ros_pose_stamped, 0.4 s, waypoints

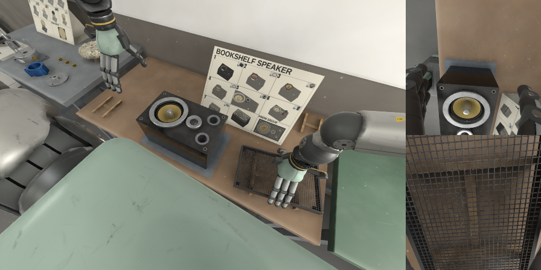R 394 -119 34, 0 0 -100, -97 -24 0, 126, tips 0 -102 125, 23 100 130, 0 103 129, -23 102 129. L 362 494 263, -1 0 -100, 100 6 -1, 126, tips 0 76 145, 23 -74 147, 0 -74 147, -23 -74 146. Base. Camera 112 37 589, 45 27 -85, 52 -85 0
right_pose: {position: {x: 0.3937, y: -0.1191, z: 0.0342}, orientation: {x: 0.787, y: -0.616, z: 0.000, w: 0.003}}
right_gripper: {position: 0.1261}
right_thumb: {thumb_x: 0.0000, thumb_y: -0.1021, thumb_z: 0.1251}
right_index: {index_x: 0.0230, index_y: 0.1002, index_z: 0.1300}
right_middle: {middle_x: 0.0000, middle_y: 0.1026, middle_z: 0.1285}
right_ring: {ring_x: -0.0230, ring_y: 0.1020, ring_z: 0.1288}
left_pose: {position: {x: 0.3622, y: 0.4943, z: 0.2628}, orientation: {x: -0.685, y: -0.729, z: 0.004, w: 0.003}}
left_gripper: {position: 0.1261}
left_thumb: {thumb_x: 0.0000, thumb_y: 0.0762, thumb_z: 0.1447}
left_index: {index_x: 0.0230, index_y: -0.0739, index_z: 0.1470}
left_middle: {middle_x: 0.0000, middle_y: -0.0744, middle_z: 0.1468}
left_ring: {ring_x: -0.0230, ring_y: -0.0741, ring_z: 0.1464}
base: {forward: 0.0000, left: 0.0000, turn_left: 0.000}

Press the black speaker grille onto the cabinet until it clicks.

right_pose: {position: {x: 0.3939, y: -0.1174, z: 0.0349}, orientation: {x: 0.788, y: -0.616, z: 0.000, w: 0.003}}
right_thumb: {thumb_x: 0.0000, thumb_y: -0.0908, thumb_z: 0.1350}
right_index: {index_x: 0.0230, index_y: 0.0920, index_z: 0.1344}
right_middle: {middle_x: 0.0000, middle_y: 0.0943, middle_z: 0.1330}
right_ring: {ring_x: -0.0230, ring_y: 0.0935, ring_z: 0.1335}
left_pose: {position: {x: 0.3620, y: 0.4940, z: 0.2628}, orientation: {x: -0.688, y: -0.726, z: -0.001, w: 0.000}}
left_thumb: {thumb_x: 0.0000, thumb_y: 0.0761, thumb_z: 0.1447}
left_index: {index_x: 0.0230, index_y: -0.0745, index_z: 0.1470}
left_middle: {middle_x: 0.0000, middle_y: -0.0743, middle_z: 0.1469}
left_ring: {ring_x: -0.0230, ring_y: -0.0742, ring_z: 0.1462}
base: {forward: 0.0001, left: 0.0004, turn_left: 0.000}
